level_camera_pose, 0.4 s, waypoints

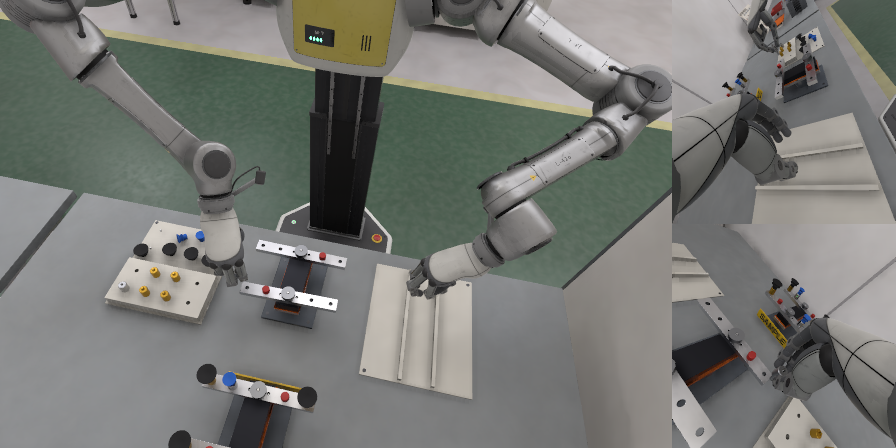R -163 718 407, 0 100 1, 18 1 -98, 9, tips 16 37 134, 25 63 135, 6 61 135, -11 46 60. L 240 726 388, 0 100 0, 98 0 18, 40, tips 14 -23 134, 26 -79 135, 7 -79 135, -11 -43 71. Base. Camera 860, 4 80 60, 100 -5 0
R459679352500600501518501402009t500500500i500500500m500500500r500500500 L560682347500600500598500518040t500500500i500500500m500500500r500500500 B500500500

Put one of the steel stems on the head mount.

R494676344500600500503500400000t501515494i499492497m500494497r500499500
